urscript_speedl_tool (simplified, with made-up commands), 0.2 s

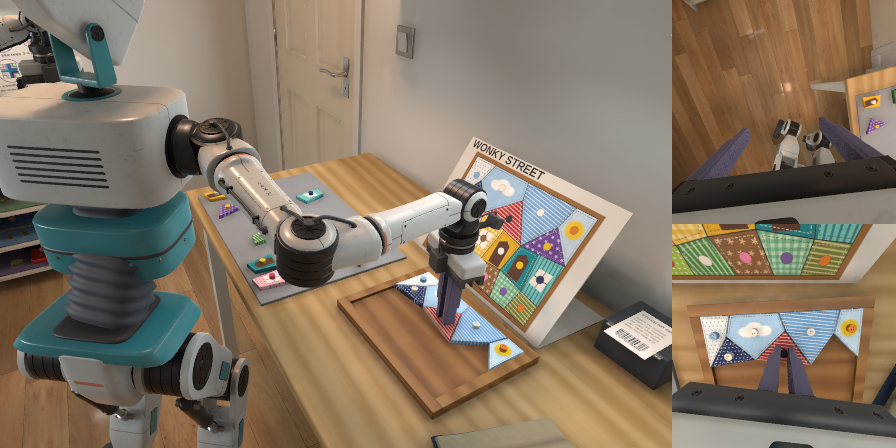R 218 635 702, 0 100 0, 30 0 -95, 13. L -687 406 1159, 0 100 0, 93 0 37, 128. Base. Camera 1451, 0 52 86, 100 0 0

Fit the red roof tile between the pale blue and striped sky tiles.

right: speedl(in_tool([0.000, 0.000, 0.000, 0.00, 0.00, 0.00]), a=5)
right: rq_move(196)
left: speedl(in_tool([0.000, 0.000, 0.000, 0.00, 0.00, 0.00]), a=5)
left: rq_move(0)
set_base([0.000, 0.000, 0.00])
